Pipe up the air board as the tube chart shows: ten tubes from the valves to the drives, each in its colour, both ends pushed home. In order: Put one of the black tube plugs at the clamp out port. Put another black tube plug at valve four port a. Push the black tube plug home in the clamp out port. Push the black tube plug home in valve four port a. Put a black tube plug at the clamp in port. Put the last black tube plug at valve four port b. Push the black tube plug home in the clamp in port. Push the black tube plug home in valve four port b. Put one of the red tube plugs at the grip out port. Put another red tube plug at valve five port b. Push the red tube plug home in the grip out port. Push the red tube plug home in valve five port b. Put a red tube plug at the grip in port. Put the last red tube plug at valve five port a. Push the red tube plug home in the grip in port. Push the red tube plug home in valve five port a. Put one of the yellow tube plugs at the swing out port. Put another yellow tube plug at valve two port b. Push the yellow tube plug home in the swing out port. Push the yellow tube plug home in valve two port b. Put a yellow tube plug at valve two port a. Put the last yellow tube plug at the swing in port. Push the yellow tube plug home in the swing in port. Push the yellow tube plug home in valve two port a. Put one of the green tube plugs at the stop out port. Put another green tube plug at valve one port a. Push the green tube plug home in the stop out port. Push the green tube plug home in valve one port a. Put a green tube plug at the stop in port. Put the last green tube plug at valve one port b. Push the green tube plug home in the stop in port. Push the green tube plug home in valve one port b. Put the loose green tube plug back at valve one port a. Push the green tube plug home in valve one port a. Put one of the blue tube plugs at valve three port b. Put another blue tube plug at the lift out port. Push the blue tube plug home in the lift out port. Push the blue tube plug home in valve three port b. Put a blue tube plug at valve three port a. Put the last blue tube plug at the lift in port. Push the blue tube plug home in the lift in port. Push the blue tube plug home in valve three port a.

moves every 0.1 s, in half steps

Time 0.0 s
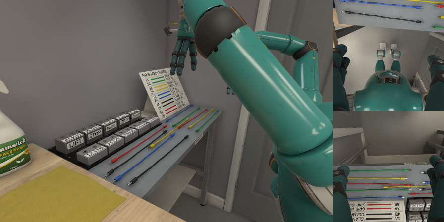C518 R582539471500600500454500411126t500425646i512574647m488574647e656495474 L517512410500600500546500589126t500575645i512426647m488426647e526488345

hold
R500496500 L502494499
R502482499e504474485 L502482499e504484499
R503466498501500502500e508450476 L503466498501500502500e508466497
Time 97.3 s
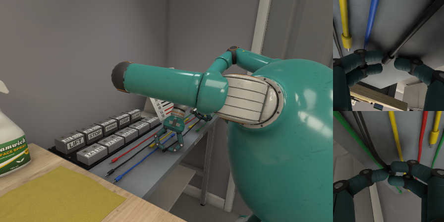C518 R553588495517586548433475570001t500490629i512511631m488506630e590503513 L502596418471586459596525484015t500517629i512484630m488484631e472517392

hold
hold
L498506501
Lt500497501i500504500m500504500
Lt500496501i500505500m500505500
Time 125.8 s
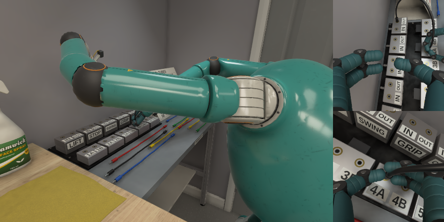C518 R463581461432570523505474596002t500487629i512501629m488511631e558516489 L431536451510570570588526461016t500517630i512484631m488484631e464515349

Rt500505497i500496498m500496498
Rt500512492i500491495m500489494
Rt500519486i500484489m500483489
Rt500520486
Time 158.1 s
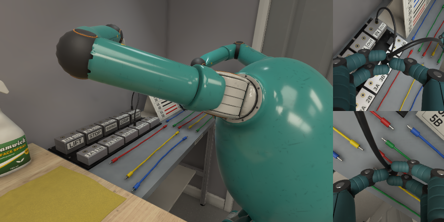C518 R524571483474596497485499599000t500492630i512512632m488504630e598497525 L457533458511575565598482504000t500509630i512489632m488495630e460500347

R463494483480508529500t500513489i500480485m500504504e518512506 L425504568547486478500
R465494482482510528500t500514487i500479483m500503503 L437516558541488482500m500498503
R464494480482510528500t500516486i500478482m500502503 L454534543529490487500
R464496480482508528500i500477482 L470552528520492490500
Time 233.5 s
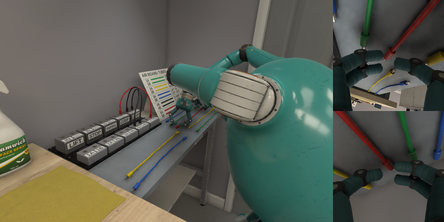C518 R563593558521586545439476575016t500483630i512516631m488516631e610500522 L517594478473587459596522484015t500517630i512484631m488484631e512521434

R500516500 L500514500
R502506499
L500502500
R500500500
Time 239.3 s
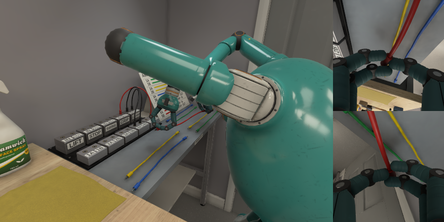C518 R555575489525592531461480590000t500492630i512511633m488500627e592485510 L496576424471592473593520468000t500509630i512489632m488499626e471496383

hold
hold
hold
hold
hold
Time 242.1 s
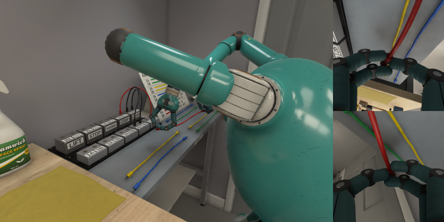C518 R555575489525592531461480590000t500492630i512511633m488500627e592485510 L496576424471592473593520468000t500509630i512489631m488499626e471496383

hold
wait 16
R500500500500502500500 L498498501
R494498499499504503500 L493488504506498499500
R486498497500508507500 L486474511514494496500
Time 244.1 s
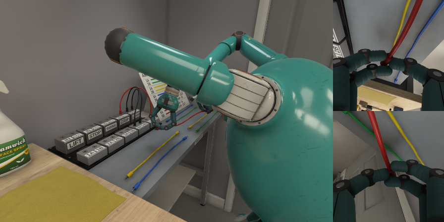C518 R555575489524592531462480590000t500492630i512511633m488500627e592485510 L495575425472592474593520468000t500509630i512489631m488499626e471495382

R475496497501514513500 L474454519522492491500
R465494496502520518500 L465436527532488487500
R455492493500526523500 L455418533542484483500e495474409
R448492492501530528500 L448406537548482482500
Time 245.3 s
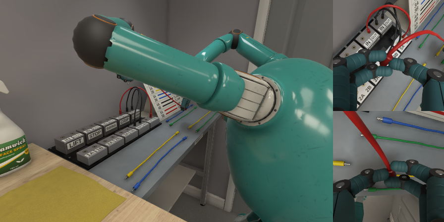C518 R523571484488595529536477590000t500492630i512511633m488501627e585483505 L460530454499579562598490515000t500509630i512489631m488499626e469494345

R445490492502532529500 L409496573552480482500m500503498
R445492492500532531500t500513491i500483491 L411502572550480483500
R444492490500530531500t500515489i500482490m500495497 L421510566544482484500
R444494490500532531500t500516488i500481489m500494496 L434522557538486486500
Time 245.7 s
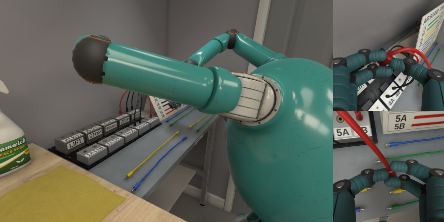C518 R511568482475591534560487578000t500492630i512510633m488500627e579484501 L441530470497553585593470522000t500509629i512489631m488499625e466504349

R447494491502532529500t500517487i500480488m500493496 L454538540527490490500
R447494491502532529500e465504470 L470554524517492494500
R446492489502532529500e464506468 L486564511
R447492491502530529500t500515488i500481489m500495496e465510470 L498574504504498500500
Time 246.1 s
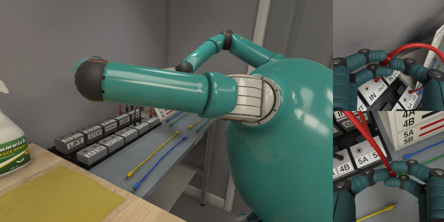C518 R499567481466584543579501561000t500493630i512511633m488500628e571485495 L434540476495541591590463522000t500508629i512489631m488499625e464514353

R453492492501526528500t500512491i500483491m500497498e469506470 L501576502t500487490m500502499
R461496494500522523500t500509494i500486493m500500499e471510473 L503582501t500490493i500516490m500499501
R471494495501516516500i500487494 L500576500
R481498496501510509500t500510493i500485493m500499499 L500576500
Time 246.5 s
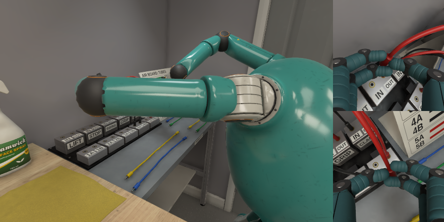C518 R490565479461577550587514547000t500492630i512511633m488500628e566487490 L434557476494540592590463522000t500509629i512489631m488499626e464524353

R491498496500506504500t500512491i500484491m500497498 L500566500
R497500499i500483491 L500556500
L500540500
L501528502
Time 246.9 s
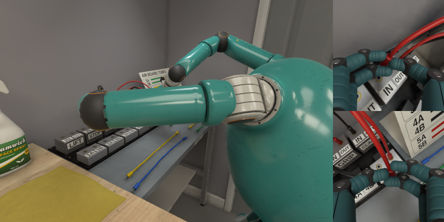C518 R489565479461577551588516544000t500492630i512510633m488500628e565488489 L434569476494540592590463522000t500509629i512489631m488499626e464532354

L500512500
hold
hold
hold
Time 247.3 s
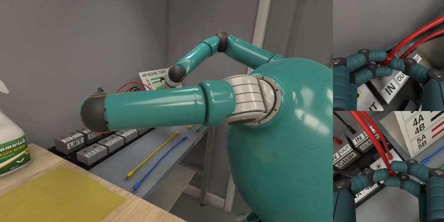C518 R489565479461577551588516544000t500492630i512510633m488500628e565488489 L434571476494540592590463522000t500509629i512489631m488499626e464533354

L507504503494500501500
L513510501490500504500
L515514502489500505500
L514520500489500505500
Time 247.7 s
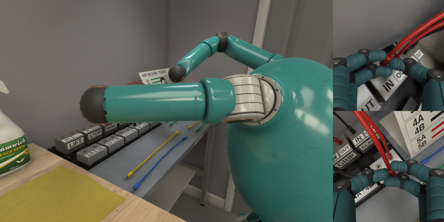C518 R489565479461577551588516544000t500492630i512510633m488500628e565488489 L436573476493546589591467524000t500509629i512489631m488499626e464528355

L510518501493500504500e497474511
L502516499497500502500i500517488e499490506
L500512500
L500510500
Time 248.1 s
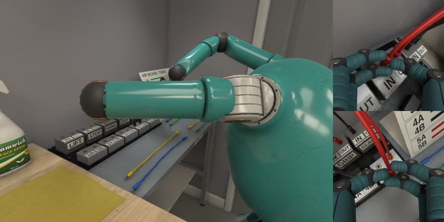C518 R489565479461577551588516544000t500492630i512510633m488500628e565488489 L437576476492548588592468525000t500509629i512489631m488499626e463526357

L500510500
L499510498
L499510498
L498510497
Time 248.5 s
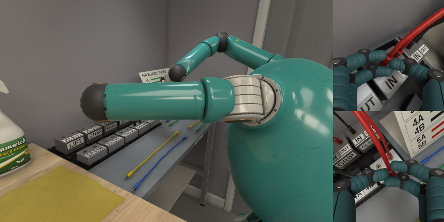C518 R489565479461577551588516544000t500492630i512510633m488500628e565488489 L437577476492547588592469525000t500509629i512489631m488499626e463527357

L497512495t500489493i500518488m500501500
L497514495t500487491i500519486m500502499
Lt500485489i500520485m500503498
L498514497
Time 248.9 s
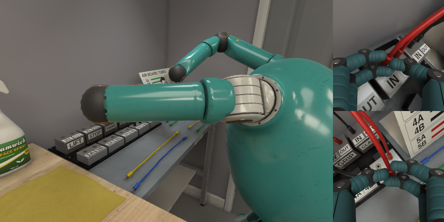C518 R489565479461577551588516544000t500492630i512510633m488500628e565488489 L436578476492547588592469525000t500509629i512489631m488500625e463528357

Lt500486490i500520486
hold
hold
L500506496
L500500496
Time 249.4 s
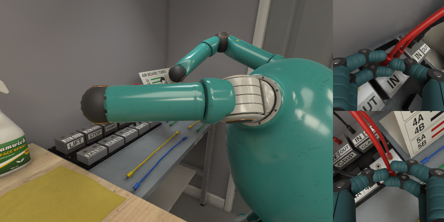C518 R489565479461577551588516544000t500492630i512510633m488500628e565488489 L436578475492547588592469525000t500509629i512489631m488500625e463529357

L498490497
L497478499
R500498500 L494470501t500487491i500519486m500502499
L492470503t500489493i500518488m500501500
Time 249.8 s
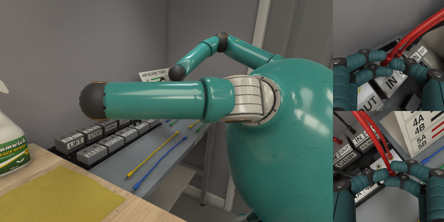C518 R489565479461577551588516544000t500492630i512510633m488500628e565488489 L436574475492548588592468525000t500509629i512489631m488500625e463526356

L489476502t500492495i500515490m500498501
L490482504t500495497i500513492m500496502
Lt500493495i500515490m500498501
L498498501t500491494i500516489m500499501
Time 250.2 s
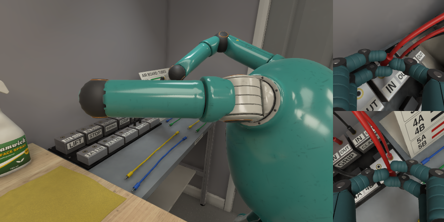C518 R489565479461577551588516544000t500492630i512510633m488500628e565488489 L434570476492548588592468525000t500509629i512489631m488499626e463525357

Lt500490493i500517488
L500500500m500500501
hold
Lt500490494
hold
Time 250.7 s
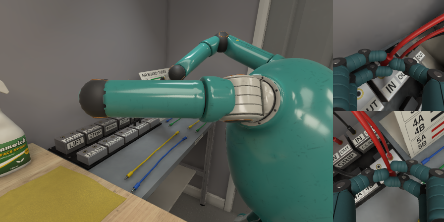C518 R489565479461577551588516544000t500492630i512510633m488500628e565488489 L434570476492548588592468525000t500509629i512489631m488499626e463525357

hold
hold
hold
hold
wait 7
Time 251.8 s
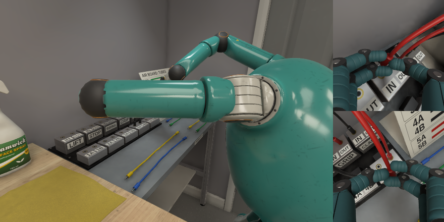C518 R489565479461577551588516544000t500492630i512510633m488500628e565488489 L434571476492548588592468525000t500509629i512490630m488499626e463525357

hold
L499492503506498494500
L496484505513496490500
L496482505514496489500
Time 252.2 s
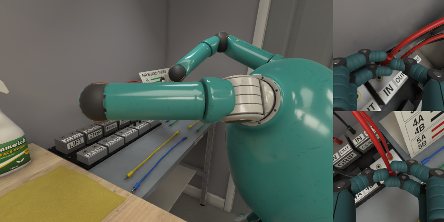C518 R489565479461577551588516544000t500492630i512510633m488500628e565488489 L434569476493544589590464525000t500509629i512490630m488499626e463527356

L497482507514498489500
L499488506509498492500
hold
hold
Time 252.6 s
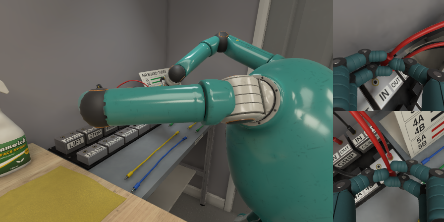C518 R489565479461577551588516544000t500492630i512510633m488500628e565488489 L433566477494538592587457524000t500509629i512490630m488499626e464530355

Lt500492495i500515490m500499500
L502502499t500494496i500513491m500497501
L503508498497500502500
L508516497493500504500t500492495i500515490m500499501
L514524496491500508500t500490494i500516489m500501500
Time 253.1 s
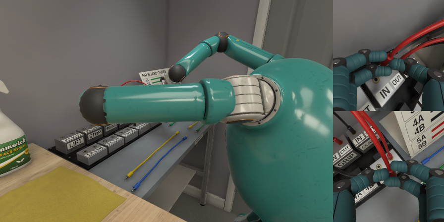C518 R489565479461577551588516544000t500492630i512510633m488500628e565488489 L434569477493541591588460525000t500509629i512490630m488498626e464529355

L516532495487500510500
L513530494488500507500
L507526496492500505500
L503522498
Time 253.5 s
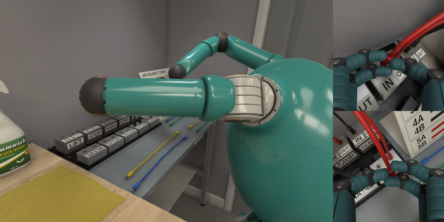C518 R489565479461577551588516544000t500492630i512510633m488500628e565488489 L437575476491547588590467528000t500509629i512490630m488499626e463524357

L502516499
L500514500
L500512500
L499510498
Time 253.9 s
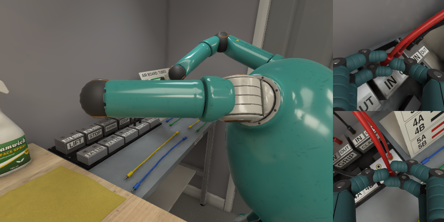C518 R489565479461577551588516544000t500492630i512510633m488500628e565488489 L437577476490547588590467528000t500509629i512490630m488499626e463525357

L499510498t500489493i500517489
L499510498
L498512497t500488491i500518487m500501499
L498514497t500486490i500519486m500502498
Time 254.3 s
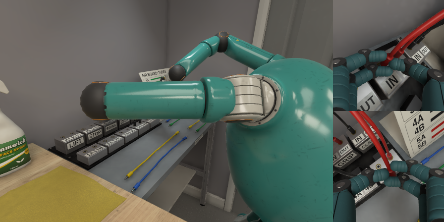C518 R489565479461577551588516544000t500492630i512510633m488500628e565488489 L436578476490547588590467527000t500509629i512490630m488499626e463527357

L498514497t500485490m500503498
hold
hold
L498514497
hold
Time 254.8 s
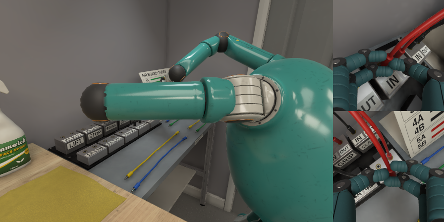C518 R489565479461577551588516544000t500492630i512510633m488500628e565488489 L436578476490546588590467527000t500509629i512490630m488500625e463527357

L500516496
L500516496
hold
hold
L501512497t500492495i500511494m500501499
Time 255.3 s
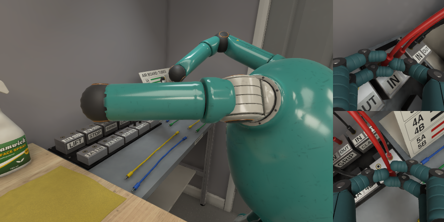C518 R489565479461577551588516544000t500492630i512510633m488500628e565488489 L436578476490546588590467527000t500509629i512489630m488500625e463528357

L501508497t500501500i500501500m500499500
L499508498497502499500t500502500i500499500m500498500
L499506498495504503500t500503500i500498500m500497500
L499500498485514517500t500503500i500496500m500495501
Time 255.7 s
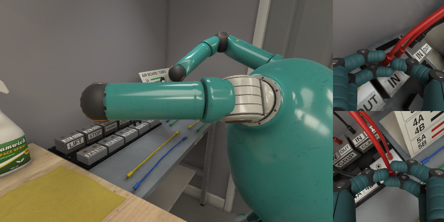C518 R489565479461577551588516544000t500492630i512510633m488500628e565488489 L436579475491548587591468527000t500511629i512488630m488500625e463527357

L498494497477524531500t500506501i500494500m500488503
L497488499473530540500t500505500i500494500m500486504e500468523
L498490501473536543500i500498500m500490504e501470528
L499492506475540546500i500501500m500494503
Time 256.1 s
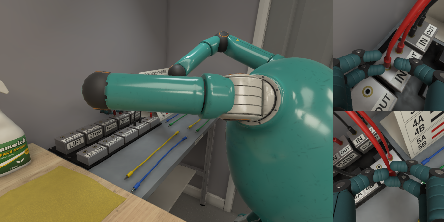C518 R489565479461577551588516544000t500492630i512510633m488500628e565487489 L436577475495564577600503505015t500517629i512482631m488486629e463521361

L501500506478542544500
L501494506485534536500
L499498503490524525500t500494500i500504500m500503501
L501500502495514515500i500505500m500504500
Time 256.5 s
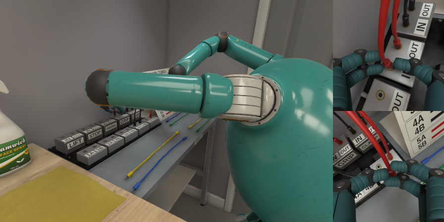C518 R489565479461577551588516544000t500492630i512510633m488500628e565488489 L436577476495570571595526481012t500515629i512485631m488486631e464520365

Li500505500m500505500
Lt500496500i500505500m500505500
Lt500502500i500505500m500500501
Li500505500
